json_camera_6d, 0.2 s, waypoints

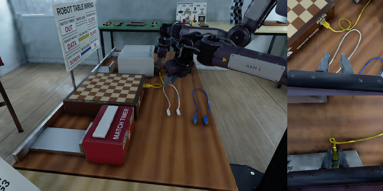R 85 -173 1085, -19 84 50, -7 50 -86, 14. L 112 -59 786, -24 57 79, 85 -26 45, 27. Base. Camera 1216, -1 -87 -50
{"right": {"position": [0.085, -0.173, 1.085], "rotation": [0.980, 0.197, 0.034, -0.070, 0.499, -0.864], "gripper": 0.014}, "left": {"position": [0.112, -0.059, 0.786], "rotation": [-0.461, -0.781, 0.422, 0.855, -0.262, 0.448], "gripper": 0.027}, "base": [0.000, 0.000, 0.000]}

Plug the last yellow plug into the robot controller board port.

{"right": {"position": [0.078, -0.173, 1.086], "rotation": [0.978, 0.207, 0.040, -0.071, 0.504, -0.861], "gripper": 0.000}, "left": {"position": [0.111, -0.059, 0.787], "rotation": [-0.461, -0.780, 0.422, 0.855, -0.263, 0.448], "gripper": 0.027}, "base": [0.001, 0.000, 0.000]}
